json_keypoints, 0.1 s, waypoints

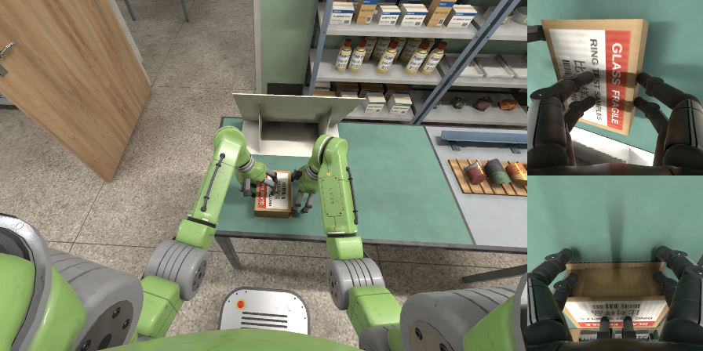R 471 -88 892, 0 20 -98, -100 -1 0, 102, tips 18 -59 147, 18 58 147, -18 59 147, -18 -60 147. L 469 34 920, 1 -33 -94, -1 94 -33, 51, tips 19 34 147, 18 -34 147, -18 -34 147, -18 34 147. Base. Head 4 58. Camera 101 5 1601, 53 4 -85, 7 -100 0
{"right": {"points": [470.7, -112.5, 1010.0, 531.6, -87.5, 892.6, 409.7, -89.0, 892.3], "thumb": [18.3, -59.5, 146.7], "index": [18.4, 58.5, 147.0], "middle": [-18.4, 59.3, 146.7], "ring": [-18.4, -59.8, 146.6]}, "left": {"points": [468.6, 74.0, 1032.9, 469.1, 67.9, 907.8, 469.8, 0.5, 931.5], "thumb": [18.7, 33.6, 146.6], "index": [18.4, -33.8, 147.0], "middle": [-18.4, -34.2, 146.9], "ring": [-18.4, 33.7, 147.0]}, "base": [0.0, 0.0, 0.000], "head": [0.071, 1.014]}

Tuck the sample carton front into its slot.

{"right": {"points": [470.6, -113.2, 1010.6, 531.8, -88.0, 893.3, 409.6, -89.6, 892.9], "index": [18.4, 58.8, 147.0], "middle": [-18.4, 59.0, 146.5], "ring": [-18.4, -61.3, 147.4]}, "left": {"points": [468.8, 73.5, 1029.2, 469.0, 65.0, 904.7, 469.6, 0.6, 928.0], "thumb": [18.6, 30.3, 146.8], "index": [18.4, -34.0, 146.7], "middle": [-18.4, -34.1, 147.0], "ring": [-18.4, 29.5, 147.1]}, "base": [0.0, -0.6, -0.001], "head": [0.070, 1.010]}
